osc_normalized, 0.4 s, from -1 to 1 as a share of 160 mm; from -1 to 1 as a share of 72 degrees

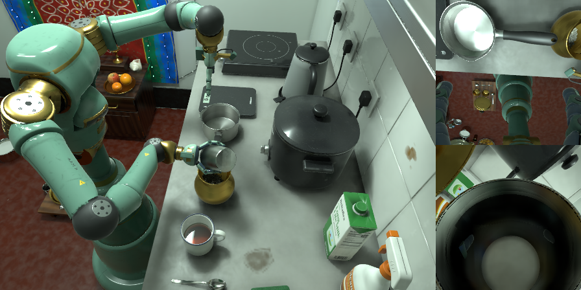R 446 -106 1093, 100 -1 -7, 5 74 67, 56, tips 0 -33 96, 0 33 97. L 404 72 1207, 0 0 -100, 0 -100 0, 83, tips 0 50 96, 0 -49 97. Camera 493 -607 1720, -7 66 -75, 99 10 0

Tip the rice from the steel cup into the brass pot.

[0.133, -0.093, 0.100, 0.296, 0.052, -0.038, 0.01, 0.000, 0.000, 0.000, 0.000, 0.000, 0.000, 0.000, 0.000, 0.000, 0.000, 0.000, 0.000, -1.00, 0.000, 0.000, 0.000, 0.000, 0.000, 0.000]
